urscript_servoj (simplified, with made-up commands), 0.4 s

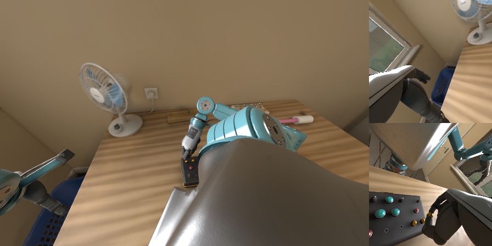R joints -41 40 52 131 100 -89 -73, 218 -370 99, 2 5 -100, 27 96 6, 2, tips 18 34 106, 19 58 108, 6 45 63. L joints 79 2 -66 107 34 -115 78, 471 -43 225, 0 0 -100, -100 0 0, 96, tips 15 12 123, 21 -106 124, 4 -106 125. Torso joints 251. Base. Head -68 42. Camera 123 -78 562, 28 -69 -67, -93 -38 0
right: servoj([-0.7198, 0.6943, 0.9025, 2.2903, 1.7443, -1.5544, -1.2666])
right: rq_move(248)
right: set_thumb([0.018, 0.034, 0.106])
right: set_index([0.019, 0.058, 0.108])
right: set_middle([0.006, 0.045, 0.063])
left: servoj([1.3812, 0.0357, -1.1556, 1.8674, 0.5853, -2.0121, 1.3627])
left: rq_move(0)
left: set_thumb([0.015, 0.012, 0.123])
left: set_index([0.021, -0.106, 0.124])
left: set_middle([0.004, -0.106, 0.125])
set_torso([0.251])
set_base([0.000, 0.000, 0.0000])
set_head([-1.1825, 0.7298])

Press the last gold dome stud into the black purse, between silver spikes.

right: servoj([-0.7520, 0.7181, 0.7717, 2.3851, 1.7113, -1.6063, -1.4192])
right: rq_move(255)
right: set_thumb([0.018, 0.039, 0.104])
right: set_index([0.020, 0.052, 0.105])
set_base([0.000, 0.000, 0.0001])
set_head([-1.1802, 0.7309])
